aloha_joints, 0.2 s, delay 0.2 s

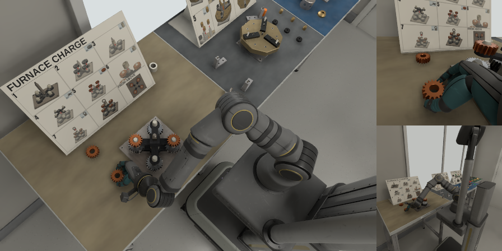R joints -17 53 50 105 68 -68 -2, 436 376 12, 39 49 -78, 79 -62 1, 26, tips 13 13 104, 13 65 105, 5 37 62. Torso joints 529. Base. Camera 192 429 912, 21 -36 -91, -73 -68 10
[-0.298, 0.930, 0.872, 1.828, 1.192, -1.187, -0.033, 0.32, 0.013, 0.013, 0.104, 0.013, 0.065, 0.105, 0.005, 0.037, 0.062, 0.529, 0.000, 0.000, 0.000]

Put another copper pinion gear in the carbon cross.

[-0.260, 0.855, 0.921, 1.862, 1.268, -1.199, -0.059, 0.12, 0.014, 0.033, 0.100, 0.015, 0.045, 0.100, 0.005, 0.037, 0.057, 0.530, 0.000, 0.000, 0.000]
